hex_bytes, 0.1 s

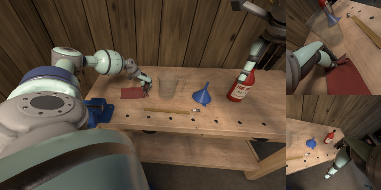R 296 187 300, 0 100 0, 76 0 65, 96, tips 15 -12 123, 21 106 124, 4 106 125, -13 107 122. L 16 537 634, 0 100 1, -99 0 -13, 0, tips 15 -39 126, 25 -51 126, 6 -52 126, -10 -40 62. Camera 554, -1 68 74, 100 1 0

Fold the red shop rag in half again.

8008008008008008000008008008008008008008008008008008008007FC8017E9800800800FF28008008008008008008008008008007FF7E9
